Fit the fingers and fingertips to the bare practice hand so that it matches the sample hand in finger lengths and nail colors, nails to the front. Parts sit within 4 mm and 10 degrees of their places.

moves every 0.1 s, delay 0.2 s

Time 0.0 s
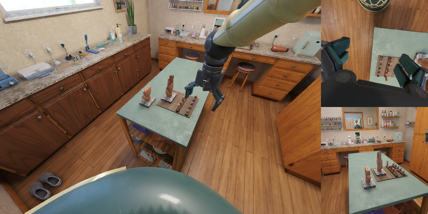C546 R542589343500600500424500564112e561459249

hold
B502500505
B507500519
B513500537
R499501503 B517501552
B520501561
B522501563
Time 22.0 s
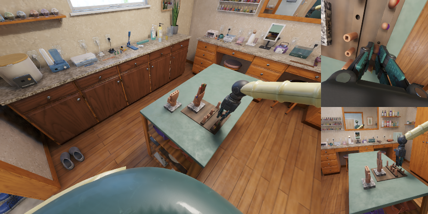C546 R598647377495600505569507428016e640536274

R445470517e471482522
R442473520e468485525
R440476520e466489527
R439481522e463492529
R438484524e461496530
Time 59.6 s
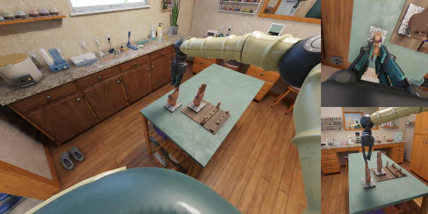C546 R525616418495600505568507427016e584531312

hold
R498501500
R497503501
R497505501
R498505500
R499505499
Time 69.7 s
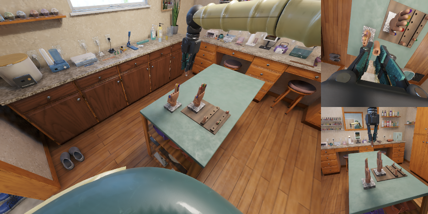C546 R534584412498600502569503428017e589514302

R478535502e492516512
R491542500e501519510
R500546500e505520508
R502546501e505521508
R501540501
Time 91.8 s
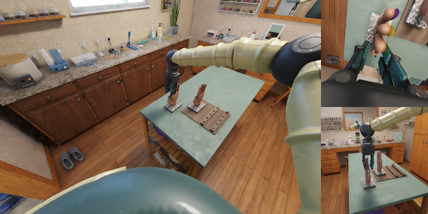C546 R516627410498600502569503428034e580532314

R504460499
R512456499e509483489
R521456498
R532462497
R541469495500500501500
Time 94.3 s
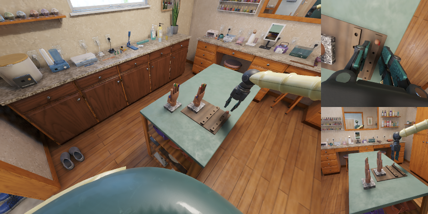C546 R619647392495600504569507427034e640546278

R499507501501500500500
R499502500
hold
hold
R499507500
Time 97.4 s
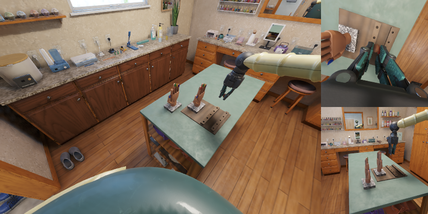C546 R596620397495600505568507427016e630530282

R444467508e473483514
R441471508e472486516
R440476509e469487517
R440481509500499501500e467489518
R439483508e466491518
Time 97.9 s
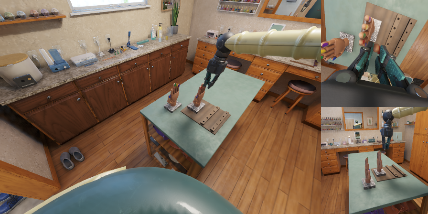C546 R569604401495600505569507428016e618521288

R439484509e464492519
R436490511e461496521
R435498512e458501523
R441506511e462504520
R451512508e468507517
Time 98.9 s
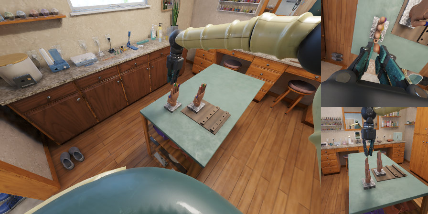C546 R516607410495600505570507429016e583522309

R501515499
R499507499e503506502
R499502499e503504501
Re501501500
hold
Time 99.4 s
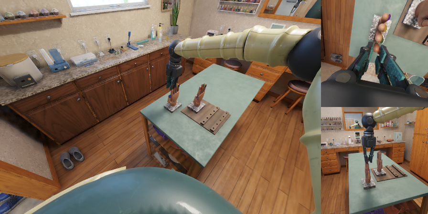C546 R516615409494600505570508429016e584526310

hold
hold
R500501501
R499503501
R499505501
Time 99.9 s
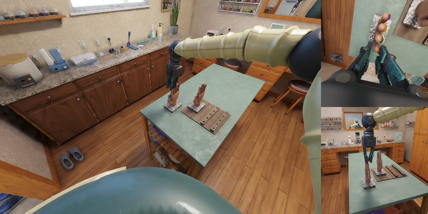C546 R516615409495600505570508429016e584525310

R499505500
R500506500
R500506500
R500506500
R500506499
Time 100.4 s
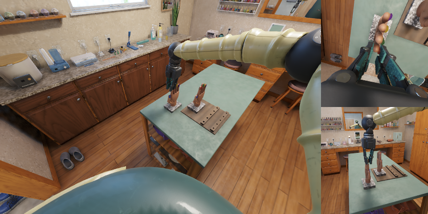C546 R516618410495600505570507429016e583527311

R500506499
R500505499
hold
hold
R500503500499500500518
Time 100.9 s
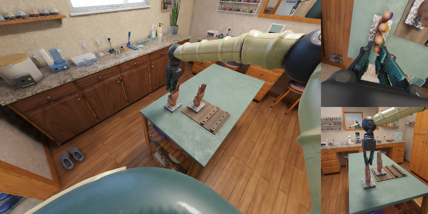C546 R516620410495600506570508429016e583527311

R500502501
R499501501
hold
hold
hold
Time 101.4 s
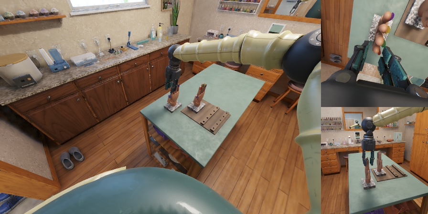C546 R516620410495600505570507429034e583528311

hold
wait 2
R500491500
R500482500
R502470499
R506462497e507484490
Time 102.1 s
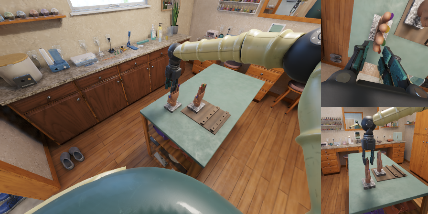C546 R516618410495600505570507429034e583527311

R515459494
R525463490
R536470488
R542478486
R540486487e530494481
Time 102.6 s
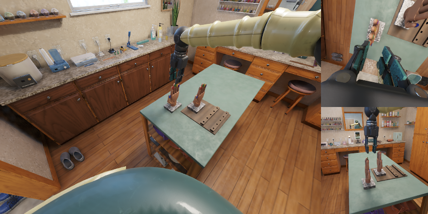C546 R524599407495600506570508429034e588518305

R533492489
R524495493
R517496496
R509498498
R503499499
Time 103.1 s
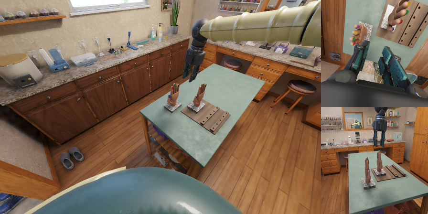C546 R541593401495600505570508429034e601513295

hold
hold
hold
R500500500
hold
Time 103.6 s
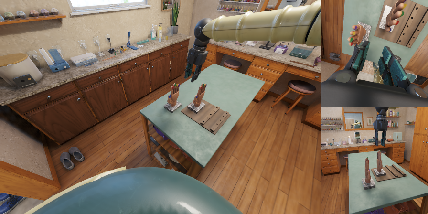C546 R543592401495600505570507429034e603513294

hold
hold
hold
hold
hold
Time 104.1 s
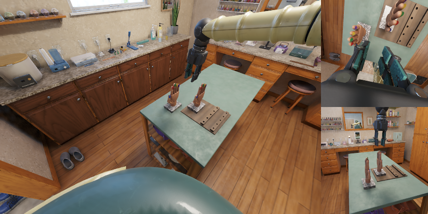C546 R543592401495600505570507429034e603513294

done
